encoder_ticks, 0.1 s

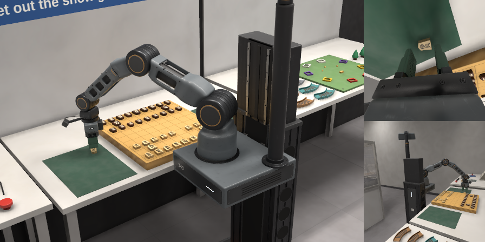R joints 61 57 75 0 48 -41, 330 -484 47, -1 0 -100, -34 -94 0, 41. Torso joints 495. Base. Camera 946 1176 968, -48 -76 -44, -84 55 -3
2740,2700,2903,2044,2592,1586,41,495,0,0,2048

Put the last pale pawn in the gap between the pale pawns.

2739,2706,2903,2043,2581,1567,41,495,0,0,2048
